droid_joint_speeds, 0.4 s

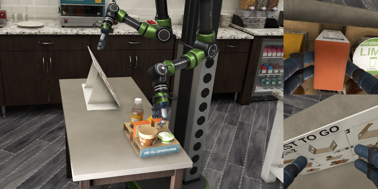R joints 35 -19 133 51 -99 94, 382 -300 302, 31 0 -95, -47 -87 -15, 68, tips 0 -43 146, 12 42 146, -12 42 146. L joints 12 -19 104 -39 -72 -103, 334 345 103, 0 0 -100, 15 99 0, 35, tips 0 26 145, 12 -27 146, -12 -27 146. Torso joints 822. Base. Camera 1110 1503 811, -46 -80 -38, -88 48 6

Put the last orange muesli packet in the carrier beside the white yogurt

[0.00, 0.00, 0.00, 0.00, 0.00, 0.00, 0.46, 0.000, 0.000, 0.000, 0.000, 0.000, 0.000, 0.000, 0.000, 0.000, 0.01, 0.00, -0.01, 0.00, 0.01, 0.00, 0.84, 0.000, 0.000, 0.000, 0.000, 0.000, 0.000, 0.000, 0.000, 0.000, 0.000, 0.000, 0.000, 0.000]
